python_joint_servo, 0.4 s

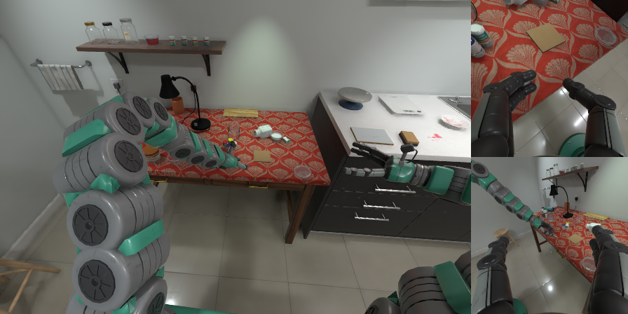R joints 34 10 25 27 31 25 -33, 541 -304 306, 47 88 -13, 87 -48 -9, 126, tips 0 -75 146, 12 74 147, -12 74 147. L joints -9 13 17 28 97 5 -57, 719 58 73, 54 -50 -67, -60 -80 11, 41, tips 0 30 145, 12 -28 147, -12 -28 147. Camera 33 9 738, 74 8 -67, 11 -99 0
right.servo_j([0.590, 0.166, 0.439, 0.471, 0.546, 0.442, -0.579])
right.gripper.move(0.126)
right.move_thumb(0.000, -0.075, 0.146)
right.move_index(0.012, 0.074, 0.147)
right.move_middle(-0.012, 0.074, 0.147)
left.servo_j([-0.165, 0.226, 0.301, 0.492, 1.686, 0.087, -1.002])
left.gripper.move(0.041)
left.move_thumb(0.000, 0.030, 0.145)
left.move_index(0.012, -0.028, 0.147)
left.move_middle(-0.012, -0.028, 0.147)

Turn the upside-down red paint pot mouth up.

left.servo_j([-0.183, 0.225, 0.297, 0.480, 1.153, 0.037, -0.535])
left.move_index(0.012, -0.029, 0.146)
left.move_middle(-0.012, -0.029, 0.146)
